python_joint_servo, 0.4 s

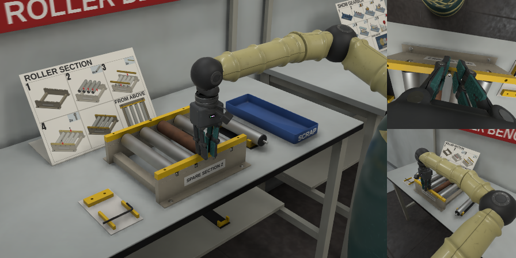R joints 106 -1 91 97 -74 -89 -86, 541 303 117, 0 0 -100, -6 100 0, 18. Torso joints 505. Camera -442 853 783, 78 -41 -47, -46 -89 -1
arm.servo_j([1.856, -0.014, 1.584, 1.689, -1.288, -1.547, -1.501])
arm.gripper.move(0.018)
torso.move(0.505)

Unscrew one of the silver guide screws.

arm.servo_j([1.930, -0.035, 1.512, 1.657, -1.217, -1.475, -0.673])
